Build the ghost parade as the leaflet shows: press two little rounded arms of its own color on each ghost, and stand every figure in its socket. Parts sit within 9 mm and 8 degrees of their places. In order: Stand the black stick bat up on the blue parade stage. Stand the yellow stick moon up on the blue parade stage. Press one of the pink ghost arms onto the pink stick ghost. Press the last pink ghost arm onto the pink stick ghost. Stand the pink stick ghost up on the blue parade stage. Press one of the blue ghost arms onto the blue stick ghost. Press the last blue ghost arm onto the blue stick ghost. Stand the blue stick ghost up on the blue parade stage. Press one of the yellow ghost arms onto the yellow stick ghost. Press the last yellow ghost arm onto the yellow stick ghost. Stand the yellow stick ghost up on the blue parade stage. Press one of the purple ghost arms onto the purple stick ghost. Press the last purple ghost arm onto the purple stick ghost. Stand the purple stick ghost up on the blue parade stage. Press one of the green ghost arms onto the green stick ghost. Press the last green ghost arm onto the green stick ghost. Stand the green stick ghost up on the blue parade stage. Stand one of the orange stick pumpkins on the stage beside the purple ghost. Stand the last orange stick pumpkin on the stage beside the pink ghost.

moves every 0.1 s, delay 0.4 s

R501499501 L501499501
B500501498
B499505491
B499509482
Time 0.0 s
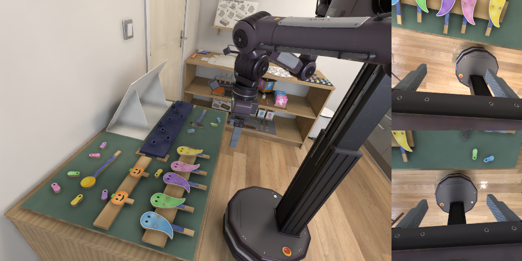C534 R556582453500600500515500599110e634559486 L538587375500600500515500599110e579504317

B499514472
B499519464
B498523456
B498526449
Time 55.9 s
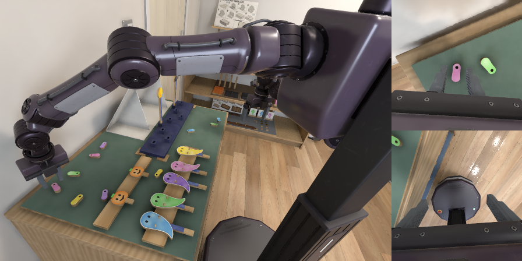C534 R583620457500600500594500533110e650596404 L398639357488599511565499576034e474529347

L502503499499500501500
L502505499499500501504
L502507500
L502506500
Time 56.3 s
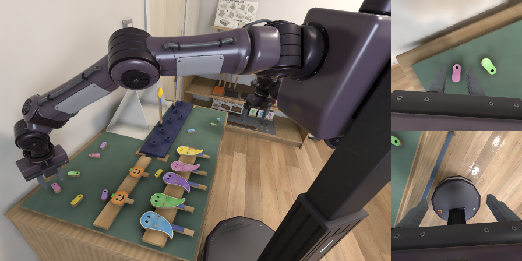C534 R583620457500600500594500533110e650596404 L398639358489599511565499576034e474529348

L502504500
L502502500500499501500
hold
hold
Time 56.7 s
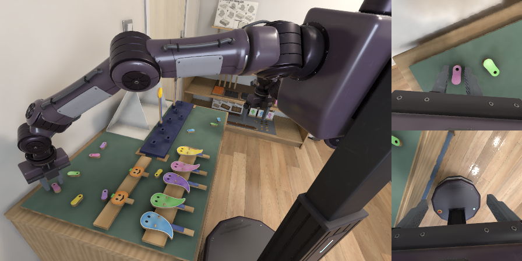C534 R583620457500600500594500533110e650596404 L398642357488599510565500576028e474531349

hold
L501498500500500500472
hold
hold
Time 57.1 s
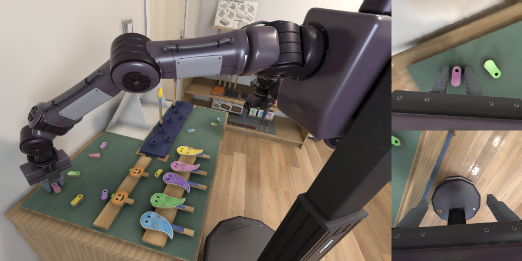C534 R583620457500600500594500533110e650596404 L398644358487599510564501577028e474532350

hold
hold
hold
hold
hold
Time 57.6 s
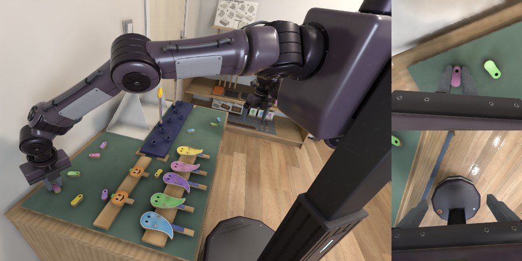C534 R583620457500600500594500533110e650596404 L398644358487599510564501577016e474532350

R501498499 L502497499
R501493499e498495502 L502492499e500496501
R501486500e498487502 L502484500e500489502
R502479500e498481502 L502477500e500482502
R502475499e497479502 L502473499e500479501
R502474499e497479502 L502472500e500478500
R501477499e498479502 L502475500e500480502
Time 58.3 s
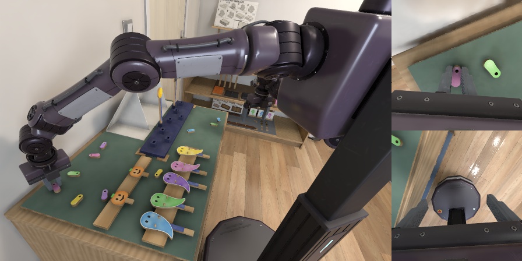C534 R583619457500600500594500533110e650595404 L398643357487599510564501577015e474531350

R501479500e498479502 L502479500e500483504
R501479500e498479502 L502479500e500483503
R501480499e498479501 L502478500e500482503
R501480499e499479501 L502478499e499482504
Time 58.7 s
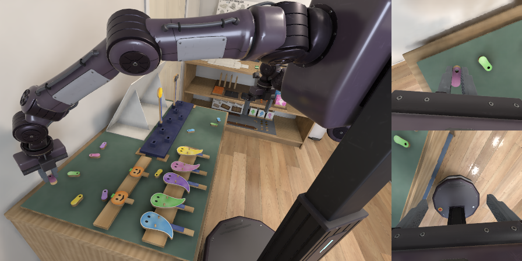C534 R583608457500600500594500533110e649587405 L398632357487599510564501577015e474521349

R502479499e499479501 L502478500e499482504
R502478500e498479502 L502477500e500482503
R502481500e499479501 L502479500e500483504
R501487499e500481500 L502485499e499488507
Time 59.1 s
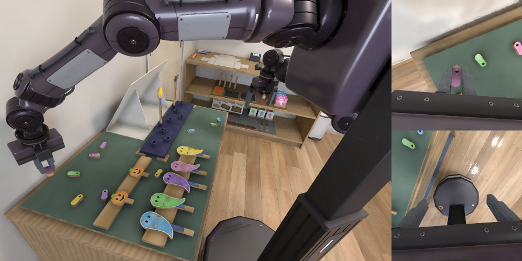C534 R583599457500600500594500533110e649577405 L398623358487599510564501577015e474512349

R501494499e500489500
hold
hold
L501497500
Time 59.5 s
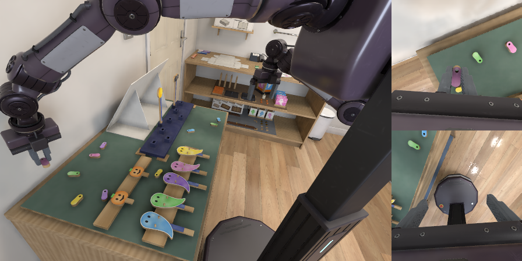C534 R583590458500600500594500533110e650568405 L398614357487599510564501577015e474503349

hold
hold
L506498501500502500500
L511498502500504500500
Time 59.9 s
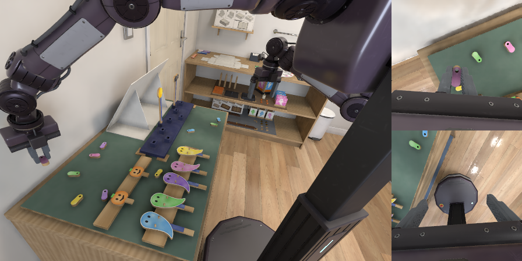C534 R583589457501600500594500533110e650565404 L398613357487599510564501577015e474501350

L519497504500508500500
L528497507500512500500
L536498509500514500500
L540498511500516500500
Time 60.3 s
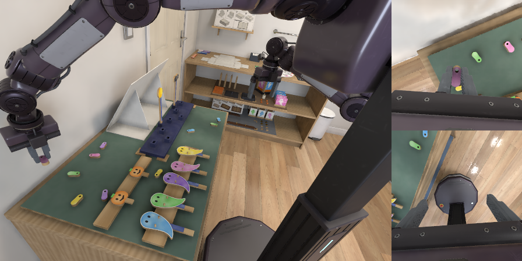C534 R583589457500600500594500533110e650565404 L398613358488599510565501576015e474500349

L541498512501517500500
L541499512501517499500
L542499512500518499500
L542499513500518500500
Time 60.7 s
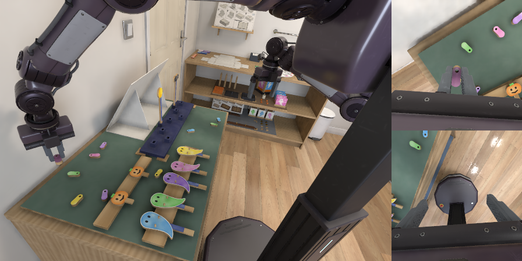C534 R583589457500600500594500533110e650565404 L409612360489599512577501564015e476494340

L542500512500517500500
L541500512500517500500e506496490
L541500511500517499500
L541500512501517499500
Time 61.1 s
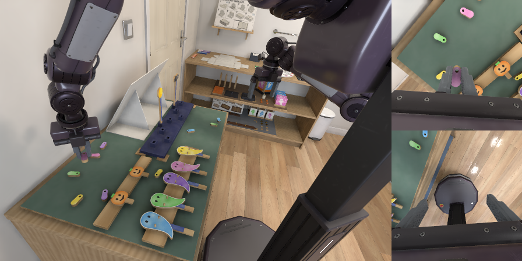C534 R583589457500600500594500533110e650565404 L427612365493599514591501542015e479488331

L542501511500518500500
L542501511500518500500
L542500511500517500500
L542500511500517500500
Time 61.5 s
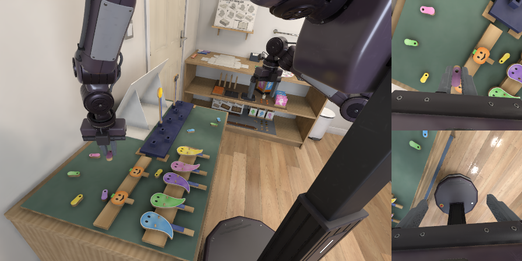C534 R583589457500600500594500533110e650565404 L445612370497599516599501516015e482485326

L542501511500517500500
L542501511501517499500
L542500510500517499500e498504502
L541500511500517500500
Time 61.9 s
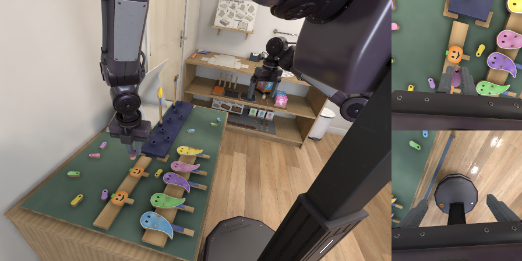C534 R583589457500600500594500533110e650565404 L464613374501599516599501489015e483483325

L540502512500518500500
L540506510500517500500
L534518508500514500500
L526531506500510500500
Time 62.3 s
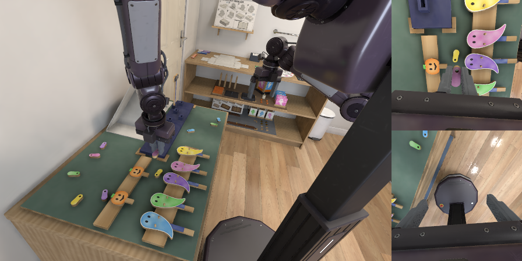C534 R583589457500600500594500533110e650565404 L482614379506599515593500464015e483483326

L515537504500506500500
L506536502
L501526500
L501515499
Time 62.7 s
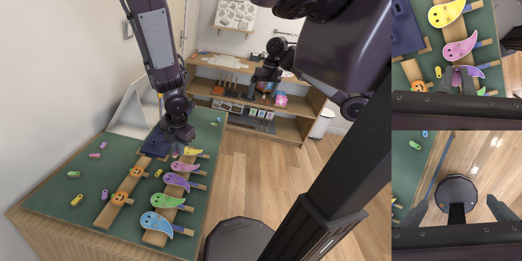C534 R583589457500600500594500533110e650565404 L499618383509599513581500441015e479488332

L501506500
hold
hold
hold
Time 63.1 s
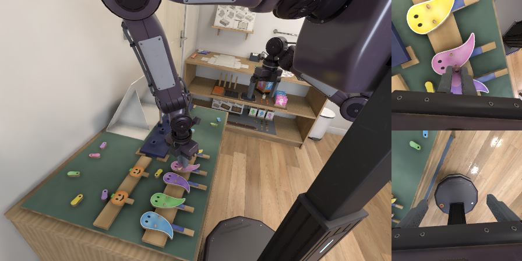C534 R583589458500600500594500533110e650565404 L502633384510599512578500437015e475498344

hold
hold
L501500499
L500501500501501501500
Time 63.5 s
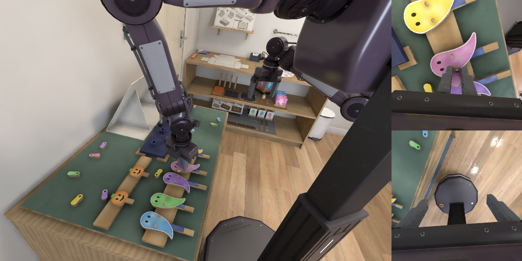C534 R583589457500600500594500533110e650565404 L502635384510599512578500437015e475499346

L500502500
L500502500
L501502499
L501501499
hold
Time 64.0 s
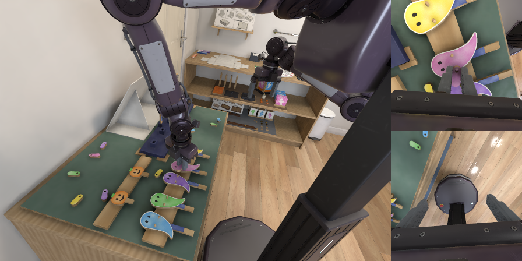C534 R583589457500600500594500533110e650565404 L502635384510599513577501437015e475500346

L501500500
L501501500
L501502500
hold
L501501500
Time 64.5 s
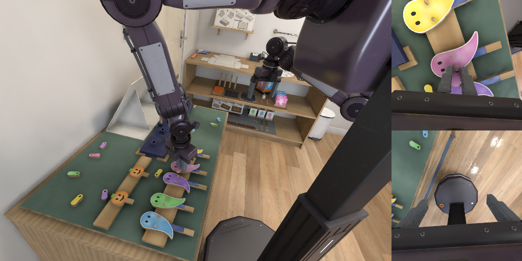C534 R583589457500600500594500533110e650565404 L502636384510599513577501437015e475500346

L501502499
L501502499
L501501499
L501501499
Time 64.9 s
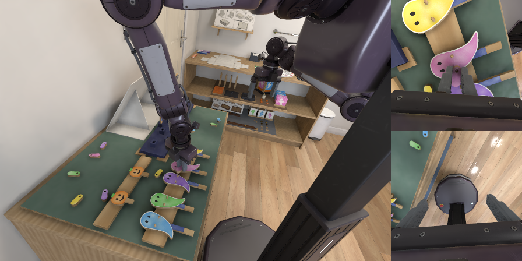C534 R583589457500600500594500533110e650565404 L502637384510599513577501437015e474501347

hold
L502500499
L502501499
hold
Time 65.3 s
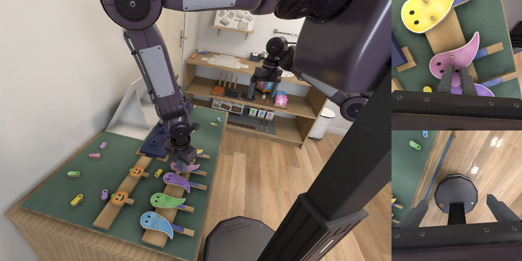C534 R583589457500600500594500533110e650565404 L501638384510599513577501437015e474502348

L501499500
hold
hold
hold
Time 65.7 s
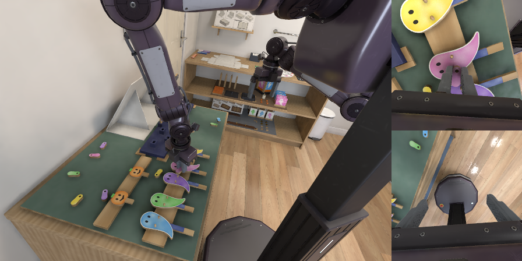C534 R583589457500600500594500533110e650565404 L502639384510599513577501437015e474502348

hold
hold
hold
L501498499
L501497499
L501497500
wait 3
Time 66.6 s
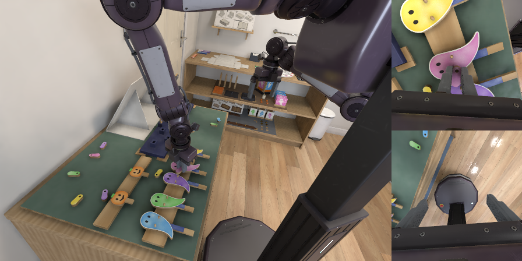C534 R583589457500600500594500533110e650565404 L502638384510599513577501437015e474502348

hold
hold
L502500499
L502501499
hold
L501501500
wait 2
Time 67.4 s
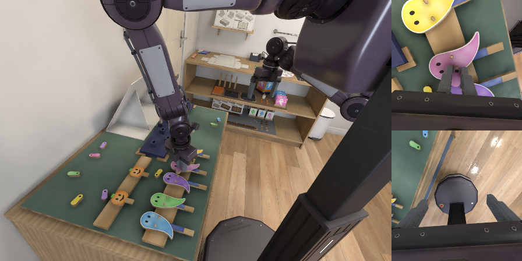C534 R583589457500600500594500533110e650565404 L502638384510599513577501437015e474502348

hold
L501500499500500500514
L501500499500500500513
hold
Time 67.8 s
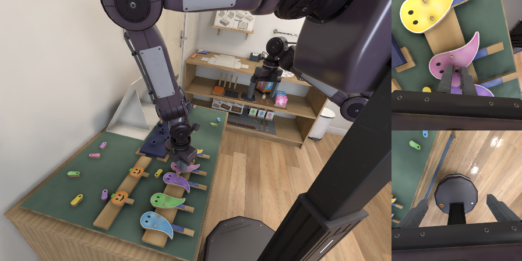C534 R583589457500600500594500533110e650565404 L502639384510599513577501437015e474502348

hold
hold
hold
hold
hold
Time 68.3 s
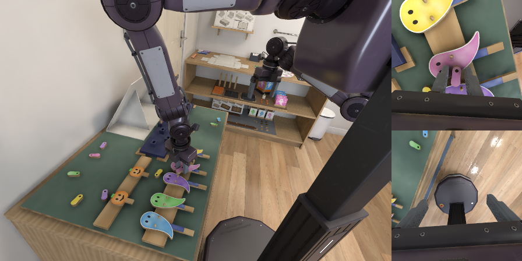C534 R583589457500600500594500533110e650565404 L502639384510599513577501437029e474502348

L502492500
L501486500
L499486499
L495488499499502501500
L484488501499504502500
L472487502499506502500
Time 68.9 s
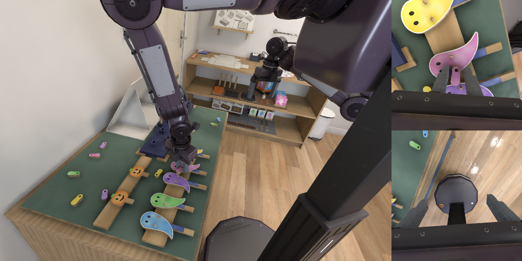C534 R583589457500600500594500533110e650565404 L502637384510599513577501437028e475501347

L463487502498509503500
L457488503497510504500
L455489503497511504500
L455490504497511504500
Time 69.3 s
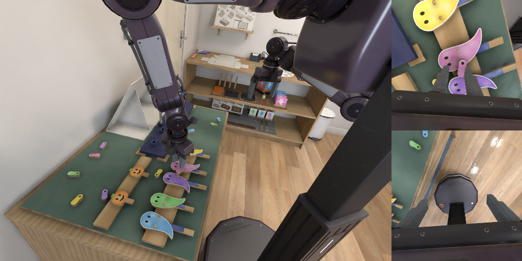C534 R583589457500600500594500533110e650565404 L497631385508599512575502433028e475497343

L454492505497511504500
L454494506497511504500
L454495505498511505500
L454495503498511505500
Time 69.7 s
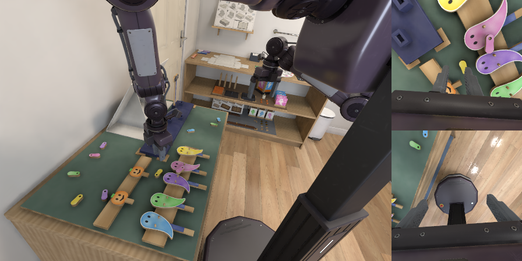C534 R583589457500600500594500533110e650565404 L477626387504600507563503422028e475494341

L456495503497510504500
L457495504497510504500
L457495505497511505500
L455495505497511505500
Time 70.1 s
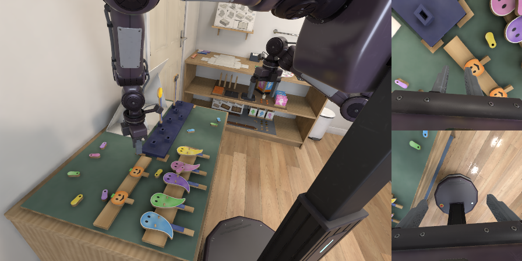C534 R583589457500600500594500533110e650565404 L456624390499600503549503413028e475495344

L455496505498511505500e496509526
L456497504498511505500
L460498503498510504500
L467501500498508503500
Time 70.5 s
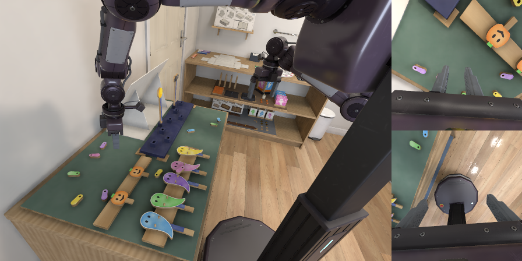C534 R583589457500600500594500533110e650565404 L436623393493600500533502406028e474499350

L477503500498505503500
L487503501499503502500
L496501501
L500499499
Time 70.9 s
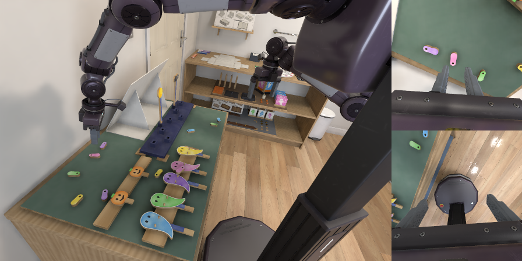C534 R583589457500600500594500533110e650565404 L417622395487599498518501402028e473503361

L501499498500500501500
L502499499
hold
R501500500
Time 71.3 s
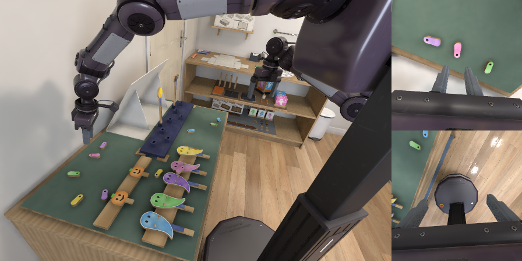C534 R583589457500600500594500533110e650565404 L412624396485599498514500401028e474507368

R501504500e498505502 L502503499e500507503
R501512499e498513502 L502511499e500515503
R502520499e499519501 L502519499e501522504
R502524499e499521500 L501523500e501526506
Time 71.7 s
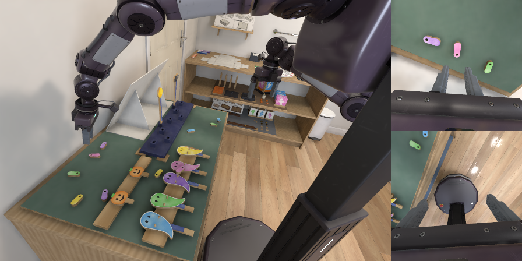C534 R583589457500600500594500533110e650565404 L412624396485599498514500401028e474507368

R501524500e499521500 L501524500e502527506
R501521500e498520501 L502520500e501524504
R502514499e497519503 L502513499e499518500
R502506499e497513503 Le499510499
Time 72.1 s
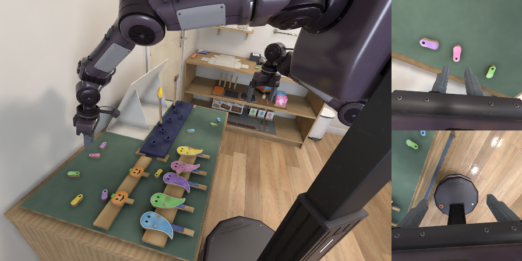C534 R583595457500600500594500533110e650570404 L412631396485599498514500401028e474512368

hold
hold
hold
hold
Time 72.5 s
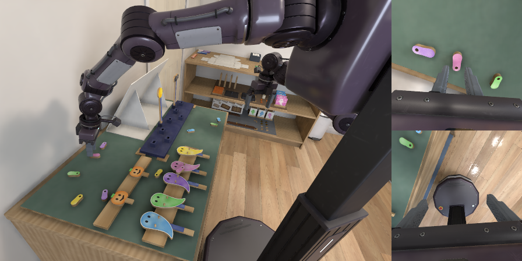C534 R583604457501600500594500533110e650579404 L412639396485599498514500401028e474522368

L502501500
L502503500
L501505500
L500506500
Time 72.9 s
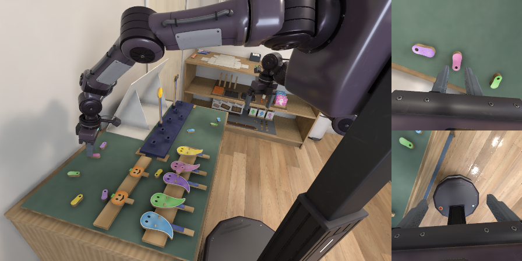C534 R583604457500600500594500533110e650580404 L412639396485599498514500401028e474522368

L501507500
L501507499
L502505500
L501502499
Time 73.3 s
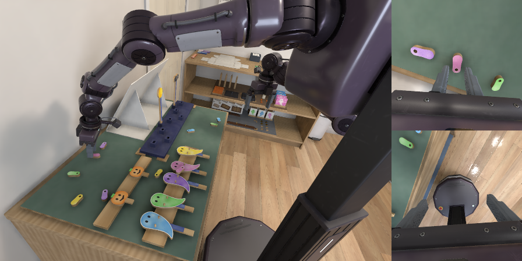C534 R583604457500600500594500533110e650580404 L412641396485599498514500401028e474524369

L501500499
hold
hold
L502499500500500500472
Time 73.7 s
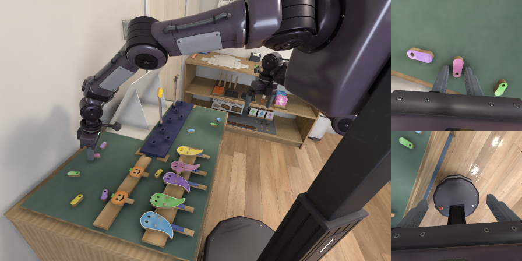C534 R583604457500600500594500533110e650580404 L412644396485599498514500401028e475527371

hold
hold
hold
hold
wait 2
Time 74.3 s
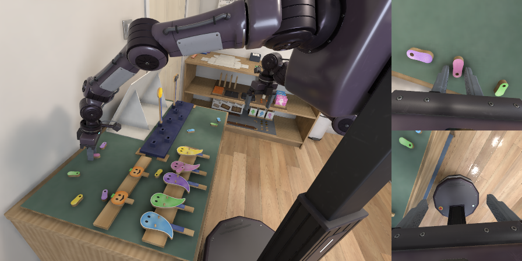C534 R583604457500600500594500533110e650580404 L411644397485599498514500401028e476528372

hold
hold
hold
R501497499 L502496499
R501490499e498491501 L502490499e501493502
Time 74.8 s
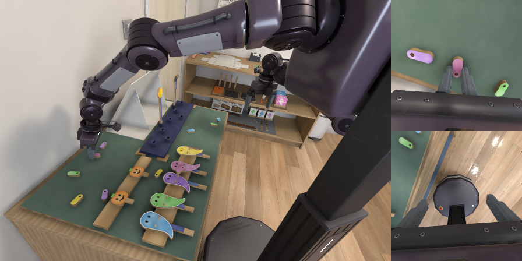C534 R583604457500600500594500533110e650580404 L411644397485599498514500401015e476527372

R501482499e498482501 L501481499e501485503
R502477500e498478502 L502475499e500479502
R502475499e497479502 L502473499e500478500
R502476499e497480502 L502475499e500480501
R501481500e498480501 L502480499e501484504
R501489500e500482500 L501488500e503491508
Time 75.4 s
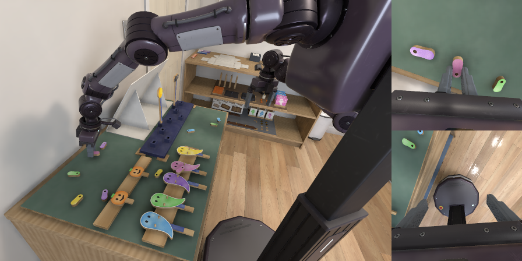C534 R583599457500600500594500533110e650576404 L411640397485599498514500401015e475523371

hold
hold
hold
hold
